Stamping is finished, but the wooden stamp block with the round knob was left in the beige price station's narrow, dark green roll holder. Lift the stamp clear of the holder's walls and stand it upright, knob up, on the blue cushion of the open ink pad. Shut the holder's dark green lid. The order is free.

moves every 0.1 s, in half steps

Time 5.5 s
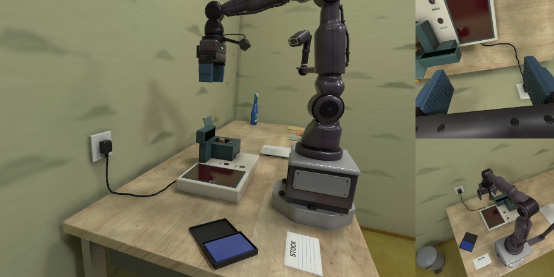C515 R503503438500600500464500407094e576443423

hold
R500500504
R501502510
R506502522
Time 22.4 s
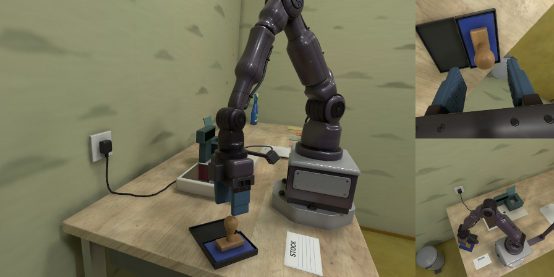C515 R515568368506599490545488412056e542458403

hold
hold
hold
R498488503
R494472510
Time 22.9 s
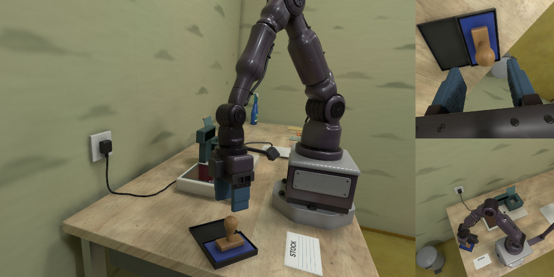C515 R515566369506599490545488412056e543457404

R490458522500502500500
R486450533
R480446548500504500500
R477444563500508500500
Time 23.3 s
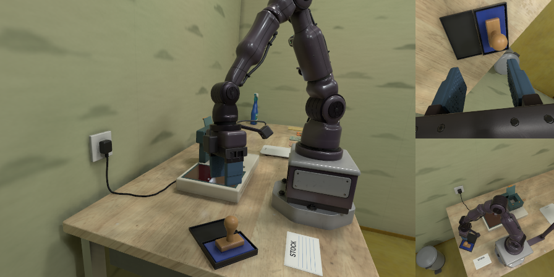C515 R511554378505599489543488410056e550452410

R474446572503512499500
R471452577503514499500
R469458584503516499500
R471464589504520500500
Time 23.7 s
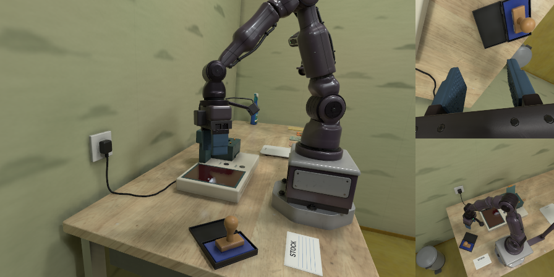C515 R505544396504599490532489406056e557448418

R472468592504522500500
R472468592504522500500
R474472593504524500500
R474476596504526500500
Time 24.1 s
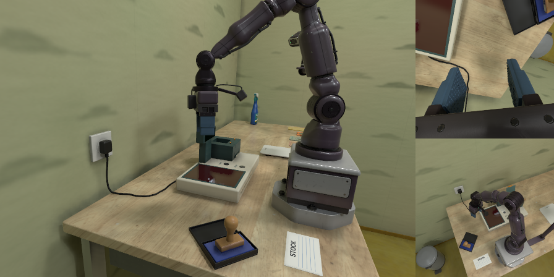C515 R499537416503600493514492401056e560447422

R476478597504526500500
R478478598504526500500
R481478599504526500500
R486482600504526500500
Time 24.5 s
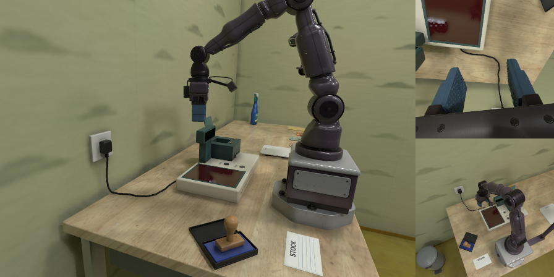C515 R494532438501600495494495400056e558447426

R488486599504524500500
R490488600504524500500
R490488600504522500500
R490488600504520500500
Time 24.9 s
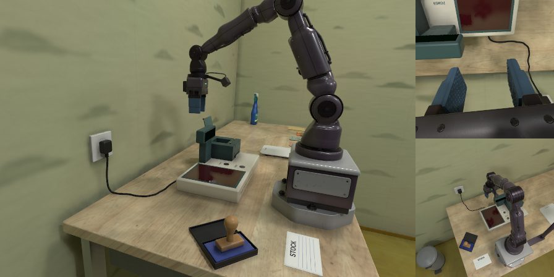C515 R492529461501600498477498403056e554450432

R492492601504518500500
R494494602503516502500
R496498601502512501500
R497500599502510501500
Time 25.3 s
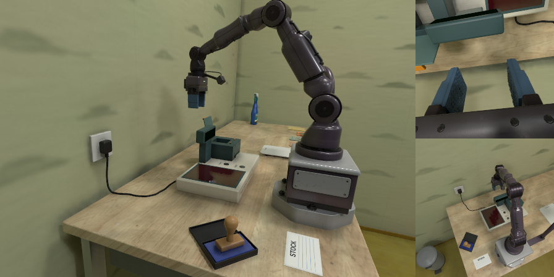C515 R490528483500600499466499406056e548455440

R500504598
R506508597502502501500
R508512589
R508516580
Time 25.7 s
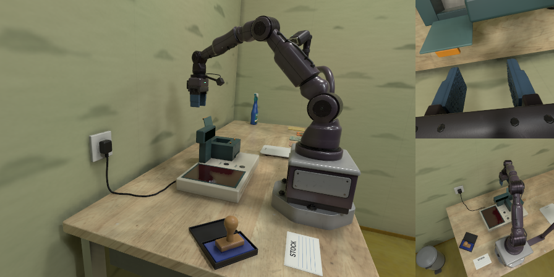C515 R491530504500600500464500407056e544462452

R509518567
R511520554
R511522538
R508522527
